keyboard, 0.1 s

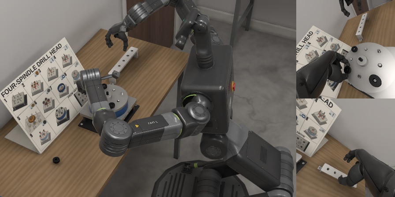R -142 1209 1633, -1 100 -1, -88 0 47, 59, tips 15 10 124, 24 84 125, 6 84 125, -10 40 66, -22 39 60. L -233 1261 1348, 0 100 0, 32 0 -95, 6, tips 4 -31 124, 26 -61 126, 7 -44 75, -10 -41 67, -21 -40 60. Camera 1391, 0 68 73, 100 0 0

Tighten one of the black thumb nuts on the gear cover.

L> x6 thumb -3 5 1 index 3 -4 2
